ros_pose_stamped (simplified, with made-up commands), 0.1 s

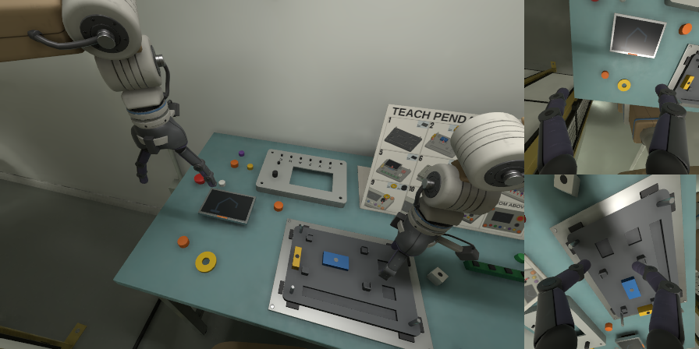R 331 -261 79, 0 0 -100, -81 59 0, 62, tips 0 -40 146, 0 39 147. L 414 207 210, 0 0 -100, 0 -100 0, 126, tips 0 75 146, 0 -74 147. Base. Camera 101 5 564, 69 5 -72, 7 -100 0
right_pose: {position: {x: 0.3309, y: -0.2613, z: 0.0794}, orientation: {x: -0.454, y: 0.891, z: 0.001, w: 0.001}}
right_gripper: {position: 0.0619}
right_thumb: {thumb_x: 0.0000, thumb_y: -0.0396, thumb_z: 0.1458}
right_index: {index_x: 0.0000, index_y: 0.0389, index_z: 0.1466}
left_pose: {position: {x: 0.4140, y: 0.2067, z: 0.2101}, orientation: {x: 1.000, y: 0.000, z: -0.001, w: 0.001}}
left_gripper: {position: 0.1261}
left_thumb: {thumb_x: 0.0000, thumb_y: 0.0745, thumb_z: 0.1460}
left_index: {index_x: 0.0000, index_y: -0.0740, index_z: 0.1466}
base: {forward: 0.0000, left: 0.0000, turn_left: 0.000}

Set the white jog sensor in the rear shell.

right_pose: {position: {x: 0.3282, y: -0.3166, z: 0.0795}, orientation: {x: -0.398, y: 0.918, z: 0.000, w: 0.001}}
right_gripper: {position: 0.0626}
right_thumb: {thumb_x: 0.0000, thumb_y: -0.0397, thumb_z: 0.1459}
right_index: {index_x: 0.0000, index_y: 0.0395, index_z: 0.1467}
base: {forward: 0.0002, left: 0.0000, turn_left: 0.000}
